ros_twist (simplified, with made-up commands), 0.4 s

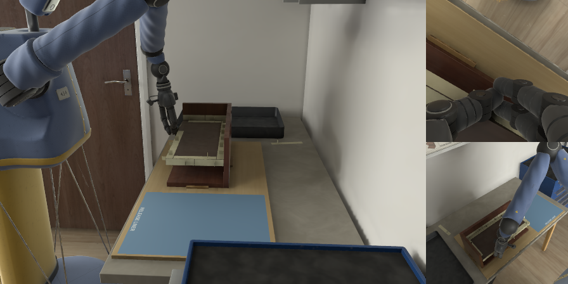R 531 138 118, 16 0 -99, -49 87 -7, 0, tips 0 -4 175, 15 5 176, -15 6 177. Base. Camera 815 -1463 649, -6 94 -34, 100 7 0

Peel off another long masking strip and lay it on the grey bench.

twist: {linear: {x: -0.040, y: 0.018, z: 0.001}, angular: {x: 0.00, y: 0.12, z: 0.00}}
gripper: {position: 0.000}
thumb: {thumb_x: 0.000, thumb_y: -0.028, thumb_z: 0.020}
index: {index_x: 0.000, index_y: 0.022, index_z: 0.012}
middle: {middle_x: 0.000, middle_y: 0.025, middle_z: 0.012}
cmd_vel: {linear: {x: 0.000, y: 0.000}, angular: {z: 0.000}}
